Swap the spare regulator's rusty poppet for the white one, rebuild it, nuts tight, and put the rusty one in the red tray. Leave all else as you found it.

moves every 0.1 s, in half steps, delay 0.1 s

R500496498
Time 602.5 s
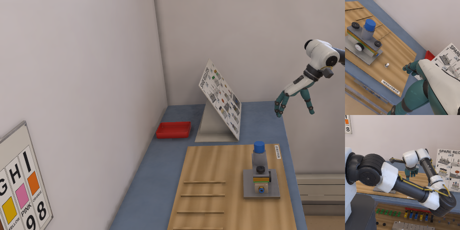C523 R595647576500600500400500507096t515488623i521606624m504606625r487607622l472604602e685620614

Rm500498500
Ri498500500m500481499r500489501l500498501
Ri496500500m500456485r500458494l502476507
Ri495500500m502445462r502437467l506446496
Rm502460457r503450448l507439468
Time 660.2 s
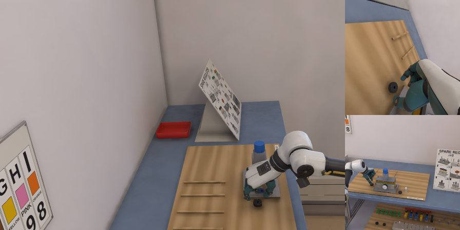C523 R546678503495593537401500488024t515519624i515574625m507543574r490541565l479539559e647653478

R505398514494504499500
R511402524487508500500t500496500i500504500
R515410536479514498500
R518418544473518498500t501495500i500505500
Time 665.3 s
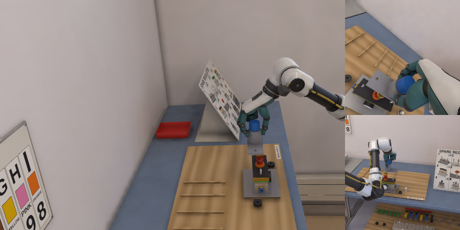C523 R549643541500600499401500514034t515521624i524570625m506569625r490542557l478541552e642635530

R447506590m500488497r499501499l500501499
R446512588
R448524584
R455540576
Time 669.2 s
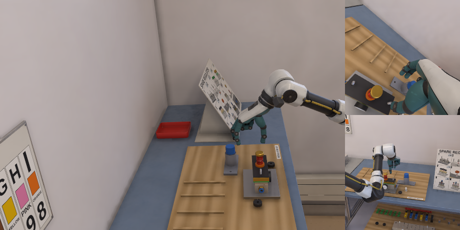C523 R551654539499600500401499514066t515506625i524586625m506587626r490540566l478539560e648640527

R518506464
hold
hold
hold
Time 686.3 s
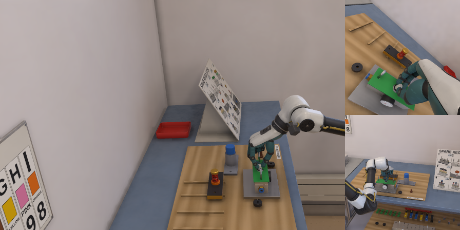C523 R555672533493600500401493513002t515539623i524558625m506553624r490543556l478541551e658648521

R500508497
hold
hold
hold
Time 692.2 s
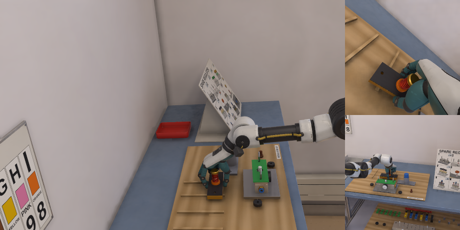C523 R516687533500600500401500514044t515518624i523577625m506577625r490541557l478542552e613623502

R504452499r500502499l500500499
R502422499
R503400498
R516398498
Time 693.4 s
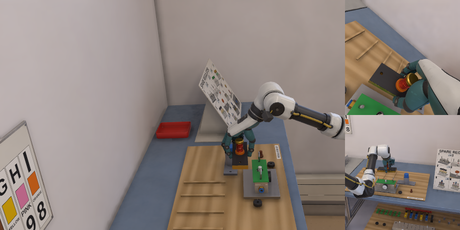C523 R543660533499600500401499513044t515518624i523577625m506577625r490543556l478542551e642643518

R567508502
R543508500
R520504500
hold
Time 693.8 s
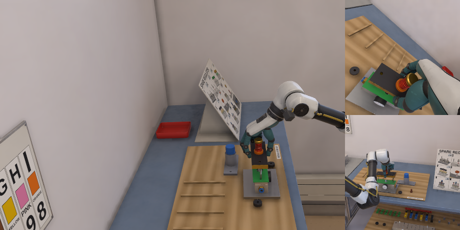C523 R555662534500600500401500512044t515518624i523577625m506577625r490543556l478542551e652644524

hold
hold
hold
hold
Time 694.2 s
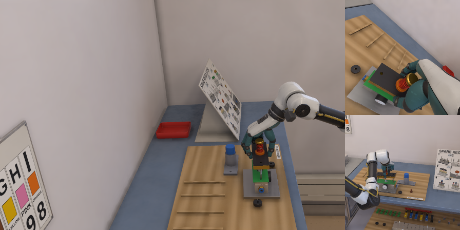C523 R555662534500600500401500512044t515518624i523577625m506577625r490543556l478542551e652644524

R501496494500502500500
R500498490
R500500490498502501500t501531491m500484496
R501502494
R502504499
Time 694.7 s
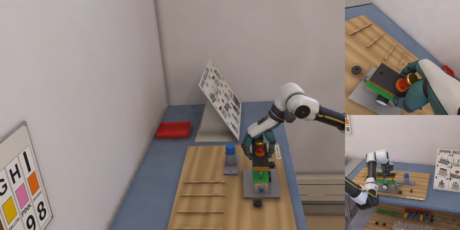C523 R554663533500600499401500514044t514518624i523577625m506577625r490543556l478542551e652645523

R502504499500500500500
R502504499
R502506499
R503508498
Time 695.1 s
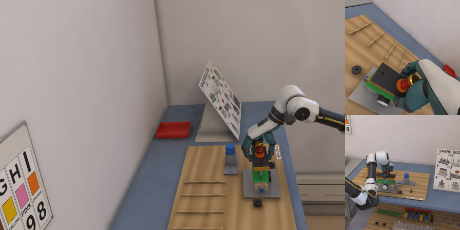C523 R554665533500600499401500514044t514518624i523577625m506578626r490543556l478542551e653645523

R503508498
R502508496
R503510498t503531491
R503504498
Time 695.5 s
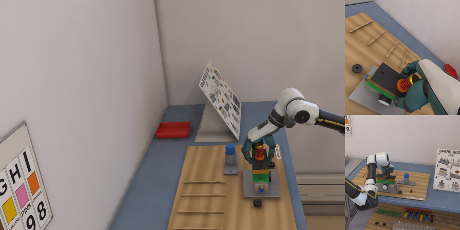C523 R554668533500600499401500514044t514518624i523577625m506578626r490543556l478542551e653646522

R503504498
R502504496
R502506496
R502506496
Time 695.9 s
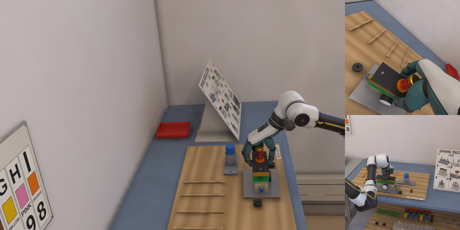C523 R554670533500600499401500514044t514518624i523577625m506578626r490543556l478542551e654647521

R502508496
R502510496
R502494496
hold
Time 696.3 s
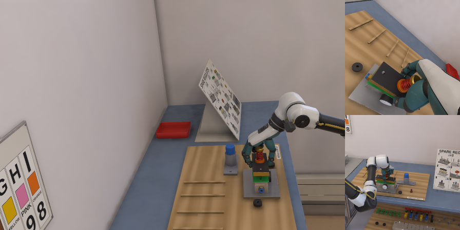C523 R554670533499600499401499514044t514518624i523577625m506577626r490543556l478542551e654647521

hold
hold
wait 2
R502496496
R504500495500496500500t504531491
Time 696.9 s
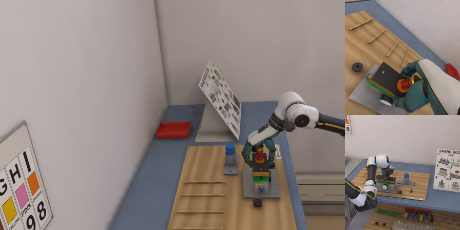C523 R554670533500600499401500514044t514518624i523577625m506577626r490543556l478542551e654647521

R502504493
R501508494
R501512494
R500494497500500500500
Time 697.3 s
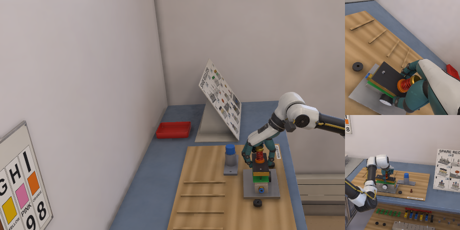C523 R554670533499600499401499513044t514518624i523577625m506577625r490543556l478542551e654647521

R502494496
hold
R502492496500498500500
R502490496
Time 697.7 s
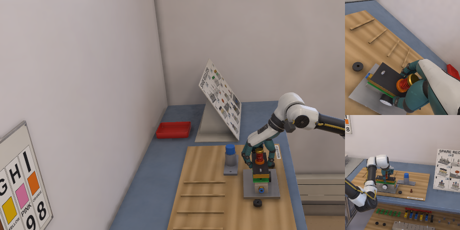C523 R554671533500600499401500512044t515518624i523577625m506577626r490543556l478542551e654647521

hold
hold
R502498496
R504502495
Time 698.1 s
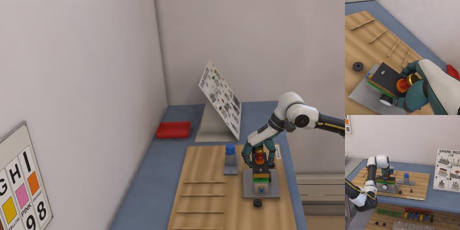C523 R554671533500600499401500512044t515518624i523577625m506577625r490543556l478542551e654647521

R504506495
R502506496499500498500
R502508496
R501506494500500500500
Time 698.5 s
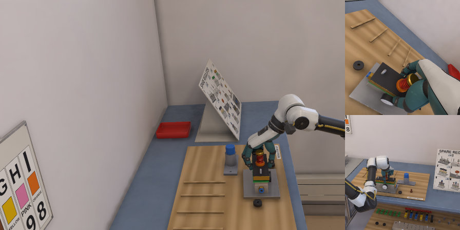C523 R554673533500600499401501512044t515518624i523577625m506577625r490543556l478542551e654647520

hold
hold
R502496496
hold
R502494499500500500500
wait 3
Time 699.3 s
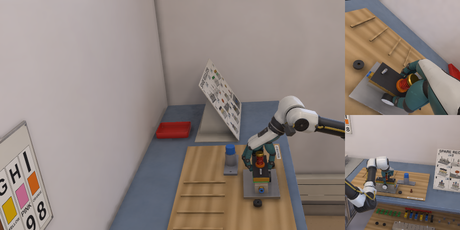C523 R554674533500600499401500513044t515518624i523577625m506577625r490543556l478542551e654647520

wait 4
Rt502530492i499484497m500485495
R502496499t501515497i500492499m500492498
Rt500499500i500501500m500500501
Rt500498500i500503500m500502500
R503496498t500496500i500504500m500504500
Rt500488499i500511500m500512499r500498502l500499502
Rt500489500i500509500r500499504l500499503
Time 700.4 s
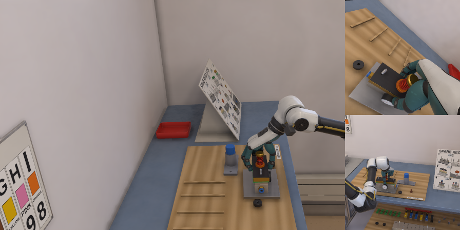C523 R554673533500600499401500512052t515514624i523581625m506581626r490543556l478542551e655647520

Rt500493500i500504500m500505500r500498507l501497504
Rt500499500l501499505
R500482497t500501500r500500504
R500458497m500499500r500500502l500500503
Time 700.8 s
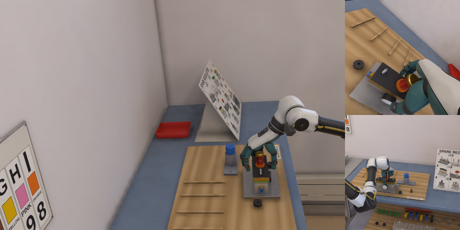C523 R554674533500600499401500512068t515505624i523587625m506588626r490541563l479539556e654647520

R500428497r500500502
R503408498l500500502
R492412516r500500502
R476436541500502500500r500499501
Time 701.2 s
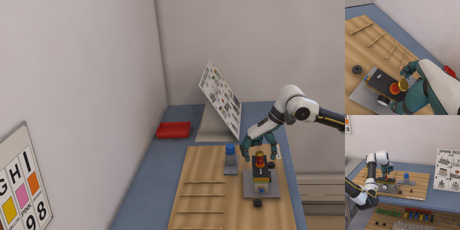C523 R554659533500600499401500512067t515506624i523587625m506588625r490541565l478539559e650643525

R461466564
R453486578500504500500
R451498584500504500500
R448502587500504500500
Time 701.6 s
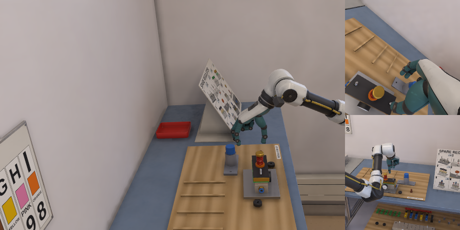C523 R546654547500600499401501515067t515506624i523587625m506588625r490540566l478539559e641634529

R450518583
R455538576501502502500
R464550562
R474544545
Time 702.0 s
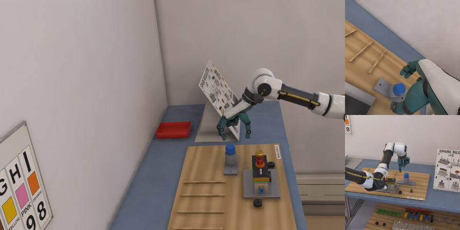C523 R536659564501600498401501516067t515506624i523587626m506588625r490540566l478539559e630626528

R486528525
R497510510
hold
R503496498503500500500
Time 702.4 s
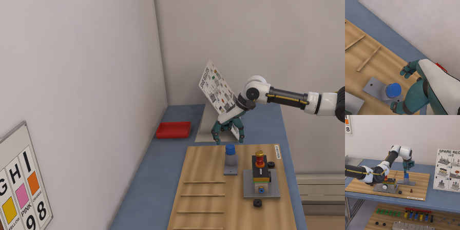C523 R533665569500600498401501516067t515506624i523587626m506588625r490540566l478539559e627623528

hold
Rt500502500i500499500m500499500
R502510496t500506500i500496500m500495500
R502528496i500495500
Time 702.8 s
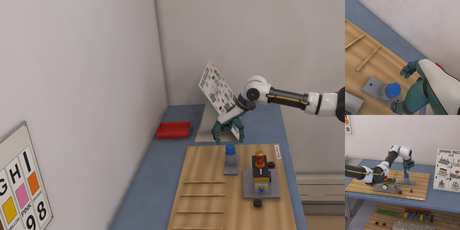C523 R533665569500600499401500516065t515507624i523587625m506587625r490540566l478539559e626623527

R505546496501502502500i500496500m500495500
R505552496t500505500
R505550496t501513499i500494500m500494499r500501498l501500498
R504540495t500506500i500497500m500497499r500501500l501500500
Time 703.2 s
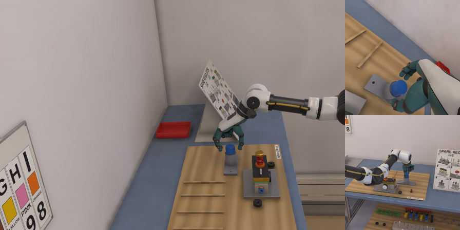C523 R533675568500600500401500517053t515513624i523582626m506581625r490540566l478539559e626625525

R504526495t500511499i500493499m500493499r500500498l501500498
R505512496t499497501i500490500m500490501r500500501l500500501
R503502498t500504500i500497500m500498500
Rt501513497i500496499m500497498r500500499l500500499
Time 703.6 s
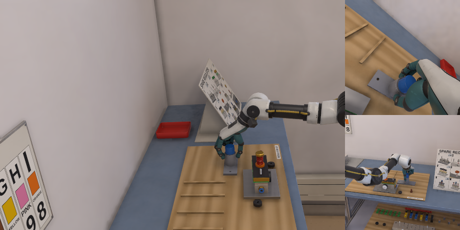C523 R534680568500600500401500517038t515520624i523573625m506573625r490540565l479539558e626625524

Rt502526493i499495498m500495497r500500497l500500497
Rt502522494i499491498m500492498
Rt501514497r500500497l501501498
R503494498r500500497l501501498
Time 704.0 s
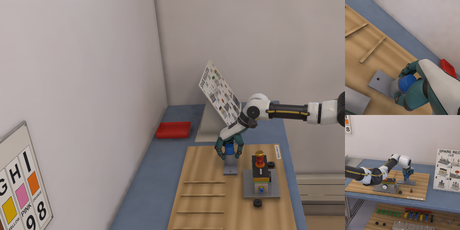C523 R534681568500600500401500517035t515525623i523574625m506575625r490540562l479540556e626625524

Rl501501498
R502474499r500500497l500500498
R502442499
R503408500t501517496m500492498r500501497l500500498
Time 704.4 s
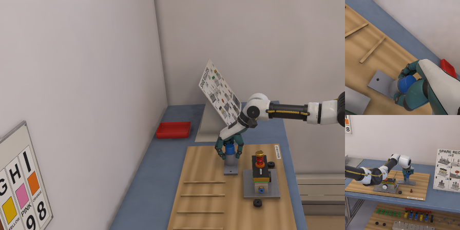C523 R533678568500600500401500517035t515524624i523573625m506574625r490540559l479540554e627625525

R504392499t501516496
R507382492t502518496i499491499m500491498l500501498
R510380480t502521494i499489498m500490497r499501499
R525398456t502523493i499488498m500489497
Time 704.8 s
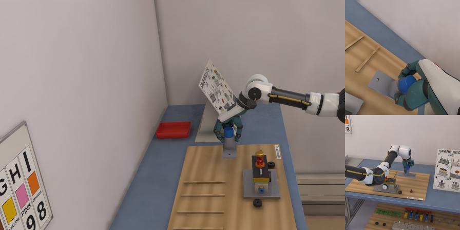C523 R534657568499600500401499517034t515524624i523573625m506574625r490541557l479541551e628623529

R542426429r499502499
R556460405t502524493i499486497m500487496
R560482400
R561494397
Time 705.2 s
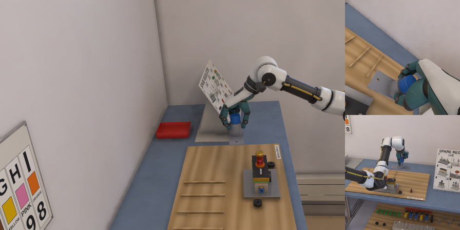C523 R542644553499600501401499517034t515524624i524572625m507574625r490543556l478541551e638631530

R559498398
R551504412
R538512434
R521510462
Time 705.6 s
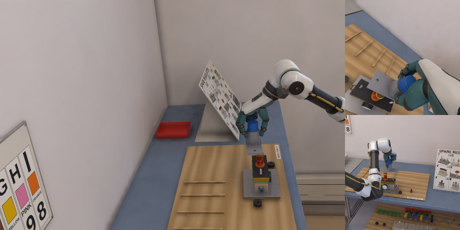C523 R553645534499600500401499517034t515524624i525572625m507573625r490543556l478541551e645640525

hold
R502498496
Rt503525492
hold
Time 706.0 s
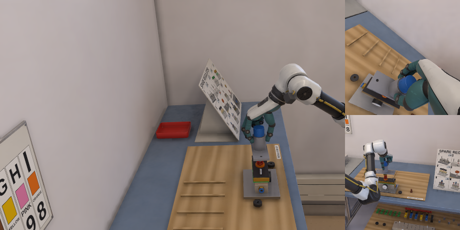C523 R554647532500600500401500517034t515524624i525572625m507574625r490543556l478541551e646641524

hold
hold
R502496496
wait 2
R502496499
R502504499500502500500
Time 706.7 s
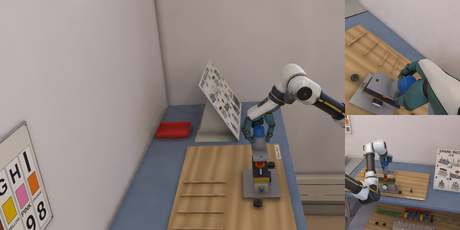C523 R554647531500600500401500517034t515524624i525572625m507574625r490543556l478541551e646641524

R503512500500506500500t504525492i497487497m499487496
R503520500500506500500
R503522500
R502524499
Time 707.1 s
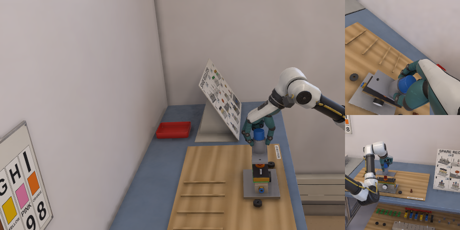C523 R555651532500600500402500520034t517524624i523572625m506573625r490543556l478541551e647643523

R502522496
R502512496
hold
hold
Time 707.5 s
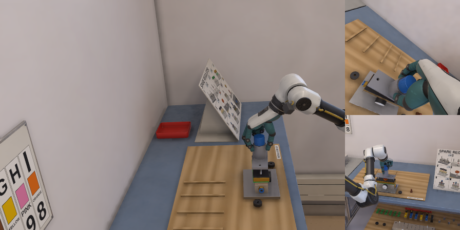C523 R555654532500600500402500520034t517524624i523572625m506573625r490543556l478541551e648644522

hold
R502498499500496500500t501525492i499487497
R502500499500490500500
R500504497500490500500
R500508497
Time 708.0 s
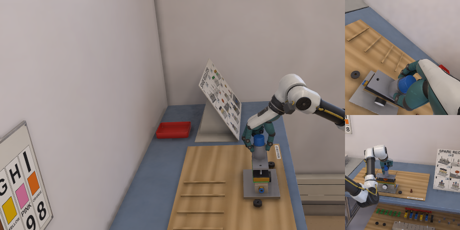C523 R554655532500600500401500515034t516524624i524572625m506573625r490543556l478541551e649643523

R500510497
R502508499
R502506499
R503506498
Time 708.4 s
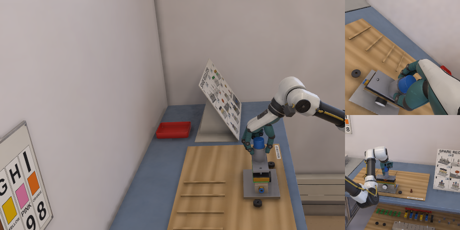C523 R554658532500600500401500515034t516524624i524572625m506573625r490543556l478541551e650644523

R502508499
R502508499
R502508499
R502508499t500525492
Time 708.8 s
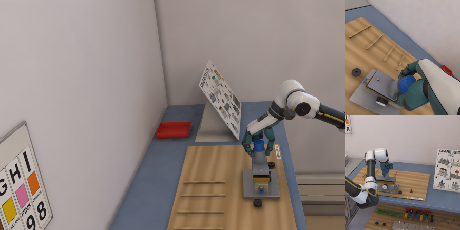C523 R554660532500600500401500515034t516524624i524572625m506573625r490543556l478541551e651645522

R502506499
hold
hold
R502496499
hold
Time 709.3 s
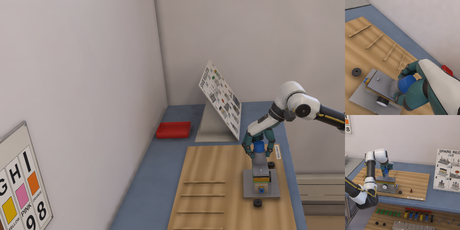C523 R554661532500600500401500515034t516524624i524572625m506573625r490543556l478541551e651645522

hold
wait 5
Rt500524493i499488497
Rt500511498i499494499m500494499
Rt500499500i500501500m500501500
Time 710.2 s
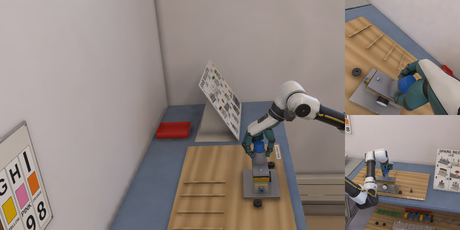C523 R554661532500600500401500515034t516524624i524572625m506573625r490543556l478541551e651645522

Rt500498500i500503500m500502500
Rt500496500i500504500m500504500
Rt499488500i500511500m500512500r500498502l500499501
Rt499486500r500499504l500499503
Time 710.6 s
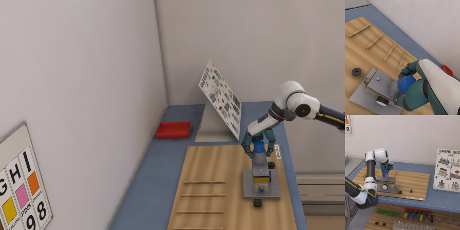C523 R554661532500600500401500515041t516520624i524576625m506577625r490543556l478541551e651645522

Rt499491500m500506500r501497504l501497504
Rr500499506l501499505
Rr500499503
Rr500500502l500500503
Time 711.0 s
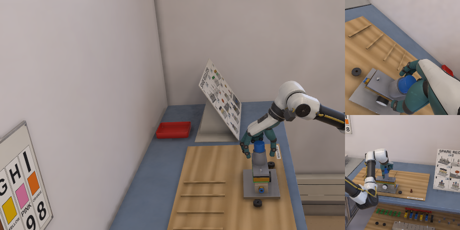C523 R554661532500600500401500515061t515509624i524585625m506585625r490540562l479539556e651645522

R500480497r500500502
R500456497l500500502
R499426496r500500502
R499406488502498499500r500500502
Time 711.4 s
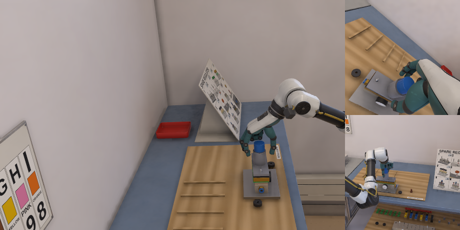C523 R554656532500600500401500515061t515509624i524585625m506585625r490540564l478539559e648643523

R492418463507494500500
R482452426517488500500
R477494402526482498500
R478518404529480498500
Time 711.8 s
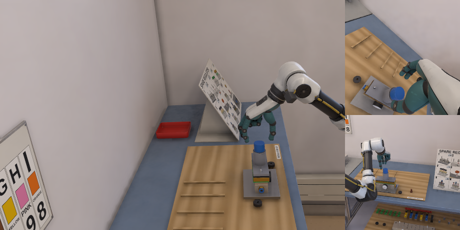C523 R552643523500600507400499509061t515509624i524585625m506585625r490540566l478539559e636644506

R483538420530480500500
R488546434530480500500
R491560444528480501500
R491572452526482501500
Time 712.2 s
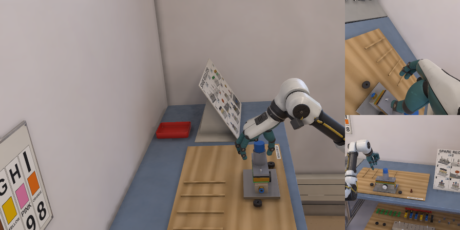C523 R547651508498596528400500495061t515509624i524585625m506585625r490540566l478539559e637648483

R494586465518488501500
R499596478
R501590492
R503570498
